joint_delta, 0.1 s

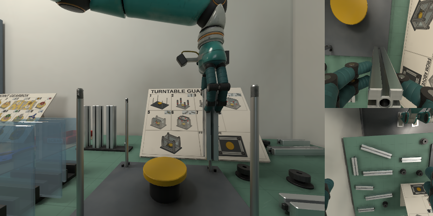R joints 43 145 -2 81 -38 115 95, 304 -434 429, 0 0 -100, 0 100 0, 126, tips 0 -75 146, 12 74 147, -12 74 147. L joints 134 29 -85 78 -67 87 77, 473 -85 179, 3 -1 -100, 100 1 3, 16, tips 0 16 144, 12 -17 146, -12 -17 146. Torso joints 420. Base. Head 6 0. Camera 190 8 174, 100 10 0, 10 -100 0

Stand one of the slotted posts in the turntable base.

R499500500500500500500500 L495498497502496495501485t500477488i500518492m500517493 B500500500
